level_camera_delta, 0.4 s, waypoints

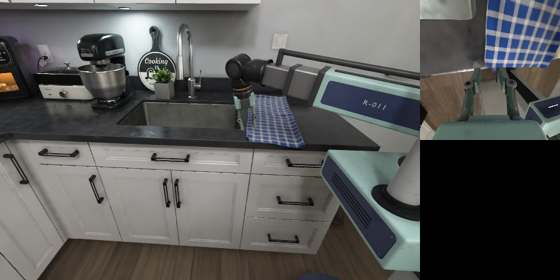R 154 333 704, 25 97 3, 97 -25 -4, 36. Base. Camera 1314, 0 50 87, 100 -1 0

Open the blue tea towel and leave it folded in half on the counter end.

R505497513502520525503 B500500500
